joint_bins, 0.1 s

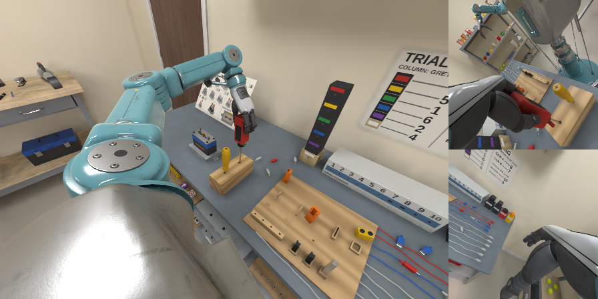R joints 117 93 -73 115 -88 92 -158, 369 -448 405, 0 0 -100, 100 0 0, 96, tips 15 -12 123, 21 106 124, 4 106 125. L joints 82 80 -69 73 123 -97 -95, 397 494 249, 8 0 -100, 1 100 0, 34, tips 25 -21 125, 19 -71 125, 4 -68 125. Torso joints 379. Base. Head 61 40. Camera 87 74 584, 37 67 -65, 87 -49 0

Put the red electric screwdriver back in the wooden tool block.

128 128 128 128 128 128 128 255 128 128 128 128 128 128 128 128 128 127 128 128 128 128 129 127 50 128 128 128 128 128 128 128 128 128 128 128 128 128 128 128
